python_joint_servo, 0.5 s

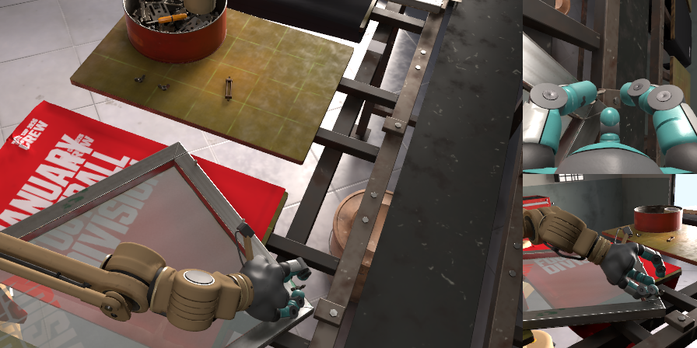R joints 40 76 96 48 53 -4, 814 -495 72, 84 6 -53, 35 -82 45, 27, tips 0 -26 118, 20 12 118, -20 11 118. Torso joints 109. Camera 542 -850 1001, 27 52 -81, 92 -39 6
arm.servo_j([0.703, 1.331, 1.681, 0.840, 0.925, -0.065])
arm.gripper.move(0.027)
arm.move_thumb(0.000, -0.026, 0.118)
arm.move_index(0.020, 0.012, 0.118)
arm.move_middle(-0.020, 0.011, 0.118)
torso.move(0.109)

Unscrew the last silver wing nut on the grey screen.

arm.servo_j([0.634, 1.216, 1.750, 0.491, 0.754, 0.376])
arm.gripper.move(0.019)
arm.move_thumb(0.000, -0.020, 0.118)
arm.move_index(0.016, 0.009, 0.118)
arm.move_middle(-0.015, 0.009, 0.118)
